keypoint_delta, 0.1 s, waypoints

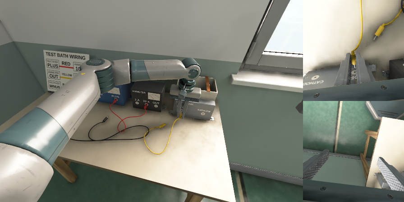R 463 248 248, 0 100 0, -97 0 23, 128. L 147 512 491, 0 100 0, -97 0 24, 12. Base. Head 14 40. Camera 1362, 0 65 76, 100 0 0

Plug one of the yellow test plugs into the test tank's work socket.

R500500500500500500500500500 L502498502511500499489500504 B500501500 E495500
